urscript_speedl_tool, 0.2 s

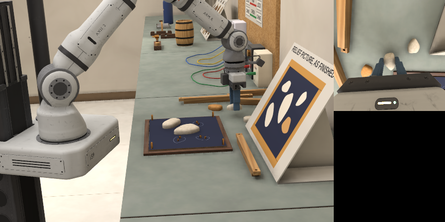R 208 497 1638, 0 100 0, 14 0 -99, 31. Camera 533, -1 30 96, 100 5 0

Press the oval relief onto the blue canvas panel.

speedl(in_tool([-0.034, 0.023, -0.048, 0.00, 0.00, 0.66]), a=5)
rq_move(188)
